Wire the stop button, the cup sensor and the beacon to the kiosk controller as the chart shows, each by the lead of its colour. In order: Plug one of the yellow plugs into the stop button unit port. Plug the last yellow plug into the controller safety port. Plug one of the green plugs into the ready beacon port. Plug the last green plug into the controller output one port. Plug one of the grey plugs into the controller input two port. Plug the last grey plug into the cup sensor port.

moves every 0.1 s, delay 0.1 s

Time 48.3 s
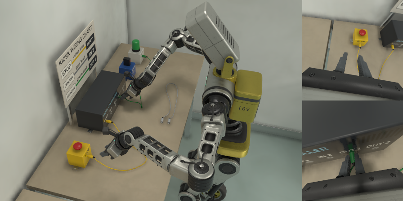C542 R460812601438576518527500596014e539735635 L452772467440575529543500590031e542729406

hold
hold
hold
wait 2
R511493498
R521486495500499500500e508489509
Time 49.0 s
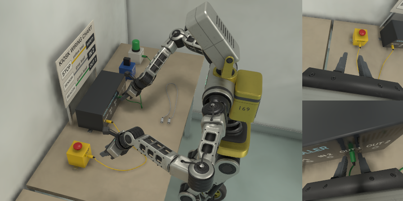C542 R461812601438576518527499596031e539735635 L453772467440575529543500590031e542729406

R526484490500489500500e515485515 Le500500500
R527488487500479500500e520486520
R528493486500473500500e526489522
R527494485500472500500e528496522
R528497484500472499500e528503520
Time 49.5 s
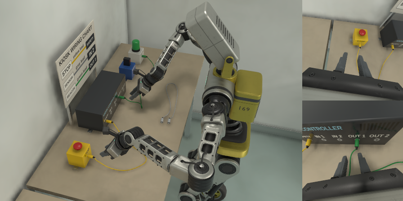C542 R475806594435576498496499600031e548728644 L453772467440575529543500590031e542729406

R529499484500472499500e529507518
R529499484499471500500e525503514
R530501484499471500500e520497511
R529502484500471500500e513494507
R529503484500471500500e508491504 Le500499500
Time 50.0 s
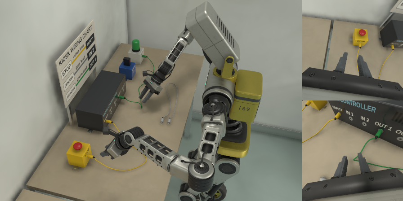C542 R491805586445576465447500585031e562729652 L453772467440575529543500590031e542728406

R527503486500474500500e502488500
R525504488501477500500e495483497
R523503489501478500500e496490497
R523504489500478500500e504506502
R525504488500477499500e509518505
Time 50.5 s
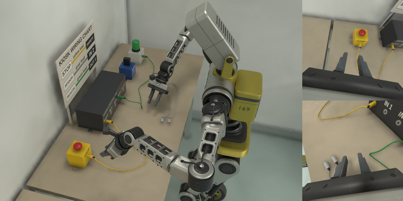C542 R504807579465577446415500553031e563724653 L453772467440575529543500590031e542728406

R526504488500476500500e506517503
R526504489500476500500
R522503491500480500500
R516502493500485500500
R509501496500492500500
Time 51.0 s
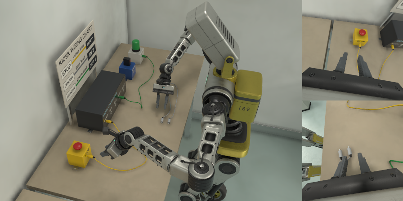C542 R517809573489577437401500517031e565731654 L453772467440575529543500590031e542729406

hold
hold
hold
R500507493
R499515485500499500500
R499521481
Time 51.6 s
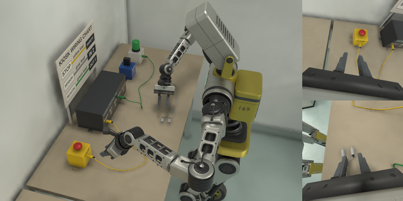C542 R518810571492577436401500513031e564732653 L453772467440574529543500590031e542729406

R499523483
R500519489
R500514494500500500500
R500510497
R499506499
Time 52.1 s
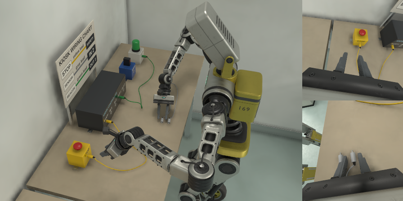C542 R518820564493577436401500511031e555737648 L453772467440575529543500590031e542729406

hold
R500501500
R500501500500500500470
R500500500
hold
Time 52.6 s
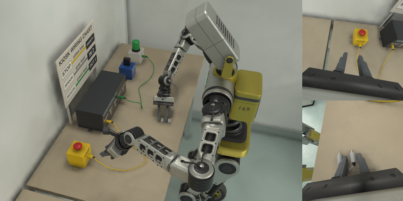C542 R517822564493577436401500511014e555739648 L453772467440575529543500590031e542729406

hold
hold
hold
R498489500500502500500
R496478501500505500500
R490476502500513500500e506484505
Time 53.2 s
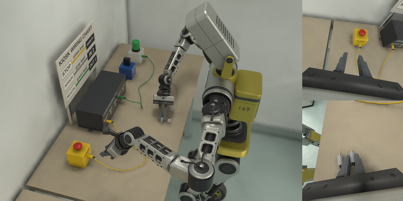C542 R517819564492577436401500513014e555737648 L453772467440575529543500590031e542729406

R484479504500520500500e510493506
R478483505499525500500e514506507
R473486507499528500500e514514506
R470490508500529500500
R468492510500530500500
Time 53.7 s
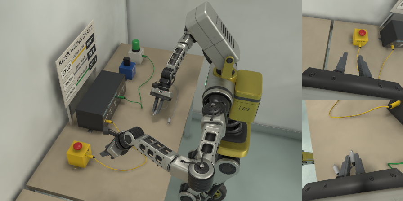C542 R506809567467577445414500552014e560736651 L453772467440574529543500590031e542729406

R468494510500530500500
R468495510500530500500
R468497510500530501500e488517490
R469499511500530501500
R470500512500529500500
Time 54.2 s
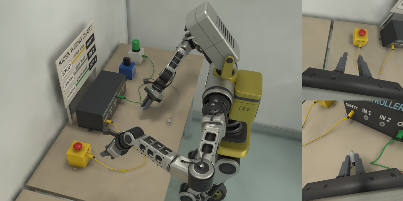C542 R489807572443576470454500589014e559746649 L453772467440575529543500590031e542729406

R471501512500529500500
R471502511500529500500e476509479
R472505511500529500500e474507476
R474506511500527500500e477509476
R479508509500525500500e481512476
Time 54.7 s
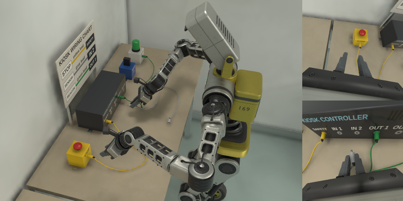C542 R474808578436577503505500600014e547752639 L453772467440574529543500590031e542728406

R481509508500518500500e486510480
R483510506500509500500e491505487
R489508504500503500500
R496503501
hold
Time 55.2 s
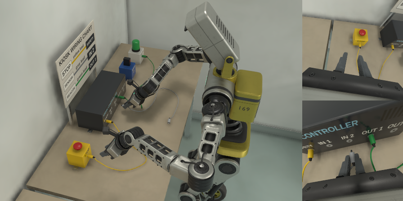C542 R465812582438577517527500596014e541756630 L453772467440575529543500590031e542729406

hold
R493501502
R486501504501500500500
R484500504
R486499503
R489499503
